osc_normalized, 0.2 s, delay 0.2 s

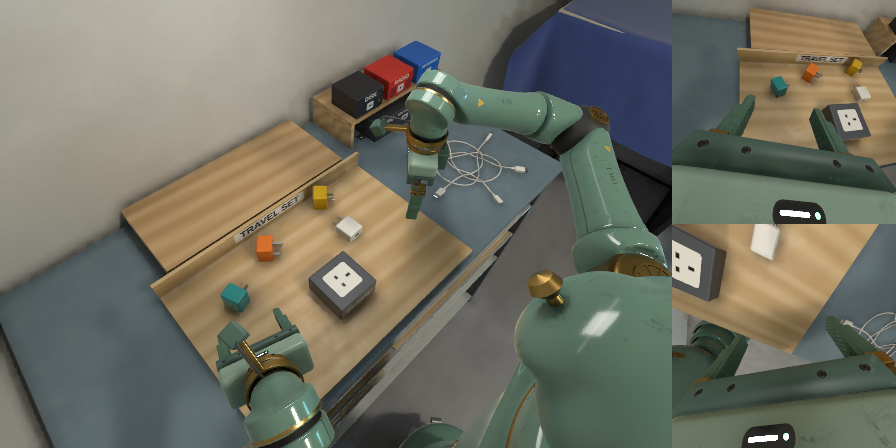R 460 -320 172, 0 0 -100, 50 -87 0, 110. L 502 84 180, 74 -34 -57, -42 -91 0, 77. Base. Camera 272 185 737, 36 -48 -80, -79 -61 1

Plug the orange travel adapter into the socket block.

[0.000, 0.000, 0.000, 0.000, 0.000, 0.000, -1.00, 0.000, 0.000, 0.000, 0.000, 0.000, 0.000, -0.40, 0.108, -0.021, -0.007]
